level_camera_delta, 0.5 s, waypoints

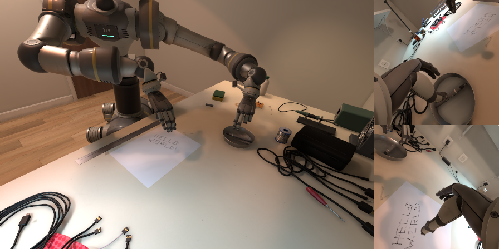R -55 351 527, 2 100 -1, 69 -2 -72, 80, tips 13 -7 104, 18 85 105, 3 85 105, -10 86 102, -24 85 87. L 237 381 592, -2 100 -3, 42 4 90, 42, tips 12 -12 105, 20 -67 106, 5 -67 105, -8 -34 55, -18 -33 50. Camera 1202, 4 56 83, 100 -7 0

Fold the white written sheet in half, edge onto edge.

R501535500500495500501t500500500i500499500m500500500r500500500l500499500 L401482521481511512512t500506500i500494500m500494500r500500500l500500500
